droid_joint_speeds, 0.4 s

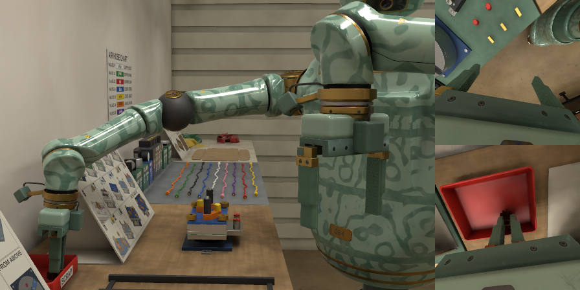R joints 90 21 -114 39 -98 77 -153, 645 -288 33, 9 -3 -100, -52 -85 -2, 13. L joints 105 56 -88 116 138 -119 13, 423 254 233, 1 1 -100, -100 -3 -1, 108. Torso joints 354. Base. Camera 866 659 384, -53 -84 -12, -84 54 0

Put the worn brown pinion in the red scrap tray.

[-0.01, 0.00, 0.00, -0.01, 0.00, 0.00, -0.01, 0.75, 0.00, 0.00, 0.00, 0.00, 0.00, 0.00, 0.00, 0.02, 0.000, 0.000, 0.000, 0.000]
